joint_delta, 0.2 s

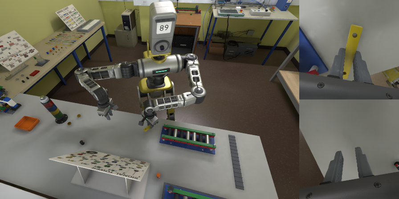R joints 103 98 -94 131 -85 98 -33, 280 -380 927, 0 0 -100, 91 -41 0, 24. L joints 84 -8 -95 85 -96 85 33, 346 -127 836, 0 -1 -100, -87 -50 0, 17. Torso joints 346. Base. Camera 848 -193 1665, -66 9 -74, 18 98 -4

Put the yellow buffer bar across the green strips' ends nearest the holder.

R500499500500500501502500 L543549542538539539509484 B500500500
